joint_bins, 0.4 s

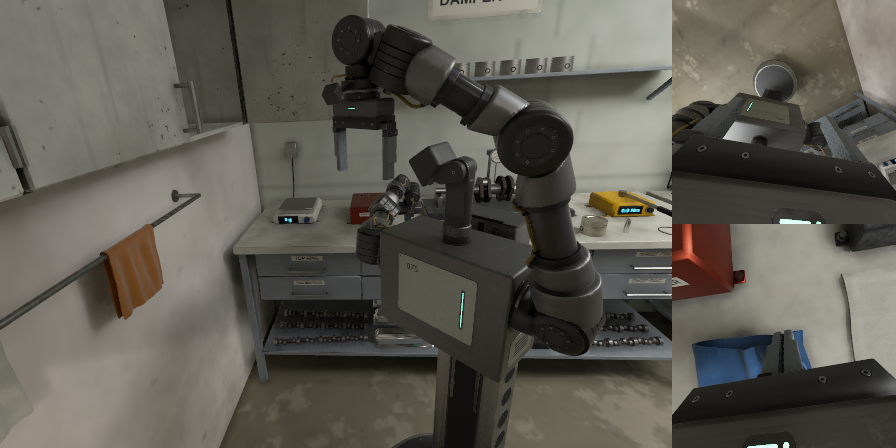R joints 98 139 40 28 63 -56 82, -570 -650 965, -35 -41 -84, -77 63 1, 3. L joints 166 -7 -122 52 18 115 -106, 314 -41 1469, 0 0 -100, 0 -100 0, 110. Torso joints 679. Camera 764 424 1611, -59 -73 -36, -76 64 -6

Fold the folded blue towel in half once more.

113 134 114 118 181 113 95 0 128 128 128 128 128 128 128 255 128
